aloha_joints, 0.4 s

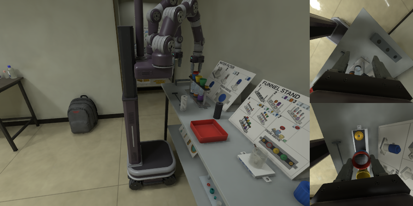R joints -39 28 31 85 0 36 124, 384 76 204, 0 0 -100, 100 9 0, 52. L joints 15 -1 41 128 -1 12 -74, 271 248 210, 0 0 -100, 86 50 0, 67. Torso joints 830. Base. Camera -114 -1056 533, 13 88 -46, 99 -14 0
[0.267, -0.014, 0.716, 2.230, -0.015, 0.207, -1.297, 0.72, -0.685, 0.485, 0.546, 1.477, -0.002, 0.630, 2.166, 0.55, 0.830, 0.000, 0.000, 0.000]

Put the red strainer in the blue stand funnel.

[0.267, -0.014, 0.716, 2.229, -0.015, 0.207, -1.297, 0.72, -0.687, 0.493, 0.551, 1.475, -0.002, 0.618, 2.167, 0.45, 0.830, 0.000, 0.000, 0.000]
